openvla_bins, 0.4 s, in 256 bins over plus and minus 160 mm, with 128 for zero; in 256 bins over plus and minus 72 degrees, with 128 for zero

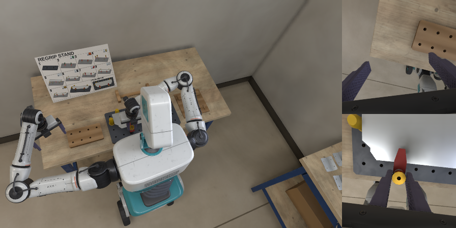R -236 79 1359, -15 47 87, 93 -22 29, 29. L -613 131 1161, -15 47 87, 70 -57 43, 128. Base. Camera 1328, 15 -48 -87

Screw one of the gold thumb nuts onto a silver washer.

128 129 130 118 162 190 47 128 128 128 128 128 128 255 128 128 128
